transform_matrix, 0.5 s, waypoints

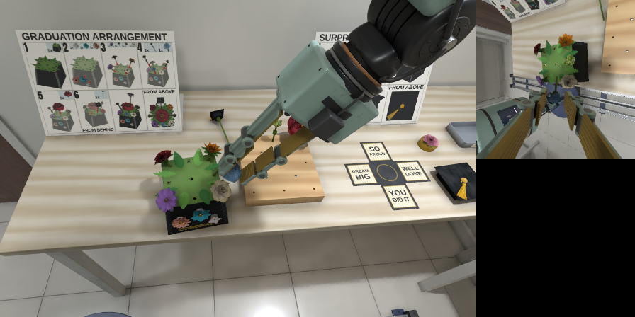R 583 -105 257, -43 38 -82, 51 -65 -57, 38. Base. Camera 340 -270 671, 50 35 -80, 63 -77 6
matrix: 0.750 0.506 -0.427 0.583 0.656 -0.649 0.384 -0.105 -0.083 -0.568 -0.819 0.257; gripper: 0.038
base: 0.000 0.000 0.000

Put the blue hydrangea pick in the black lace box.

matrix: 0.906 -0.051 -0.420 0.542 0.201 -0.820 0.535 -0.083 -0.372 -0.569 -0.733 0.234; gripper: 0.024
